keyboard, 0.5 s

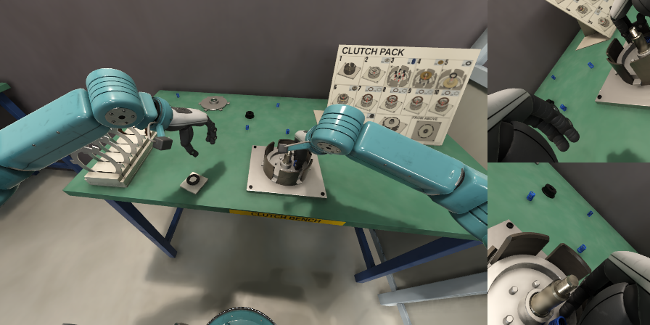R 158 380 352, 0 100 0, 11 0 99, 9, tips 15 30 125, 15 64 126, 7 44 72. L -112 316 352, 8 99 10, -60 13 -79, 42, tips 16 -19 124, 24 -75 125, 7 -76 125. Base. Camera 424, 0 74 68, 100 0 0

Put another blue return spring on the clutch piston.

R> d8 r50 w3 q2 index 0 -1 0 middle 0 0 1 L> x1
